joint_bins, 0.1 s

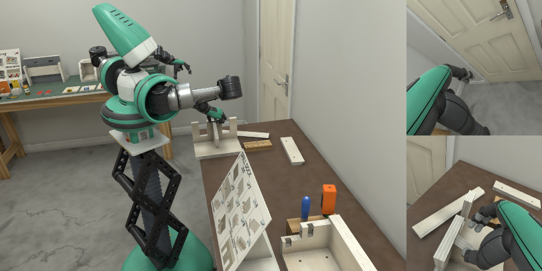R joints 92 22 -118 114 -145 76 -35, 436 12 154, 19 31 -93, 88 -48 2, 35, tips 14 22 124, 23 72 126, 7 72 125, -10 40 67, -22 39 60. L joints 25 99 -22 128 63 -52 52, 449 349 338, 17 1 -99, -98 -9 -17, 96, tips 15 13 123, 23 -106 124, 7 -106 126, -10 -40 66, -22 -39 60. Torso joints 398. Base. Camera -518 -1338 971, 47 74 -48, 82 -57 -8

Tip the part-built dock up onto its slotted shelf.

130 129 130 130 131 129 126 92 128 128 128 128 128 128 128 128 128 128 128 128 128 128 128 128 128 128 128 128 128 128 255 128 128 128 128 128 128 128 128 128 128 128 128 128 128 128 128 128 128 128
